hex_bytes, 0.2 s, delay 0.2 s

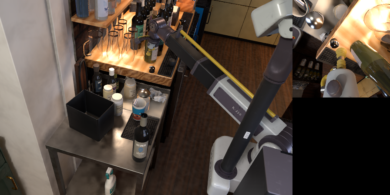R 76 710 1192, -14 97 19, -61 -24 76, 40. Camera 1046, 6 65 76, 100 -9 0

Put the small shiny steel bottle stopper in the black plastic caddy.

79A7E88AB8D77DA8BB000
